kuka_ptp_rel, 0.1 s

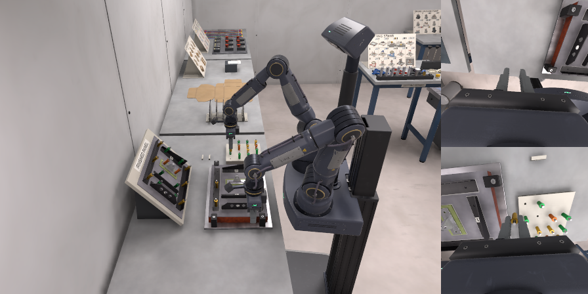R joints -17 33 -28 103 -8 45 -10, 458 -260 983, 0 0 -100, 13 -99 0, 15. L joints -14 -5 -32 120 -26 60 1, 299 356 1074, 0 0 -100, 13 -99 0, 22. Torso joints 590. Base. Camera 255 1279 1966, 14 -83 -54, -99 -15 -3

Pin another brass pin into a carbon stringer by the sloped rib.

R: PTP_REL {A1 -2.18, A2 1.89, A3 0.73, A4 -2.05, A5 0.52, A6 1.17, A7 2.74}
R: GRIP(0.0)
L: PTP_REL {A1 -0.01, A2 -0.04, A3 0.03, A4 0.02, A5 -0.03, A6 0.02, A7 0.05}
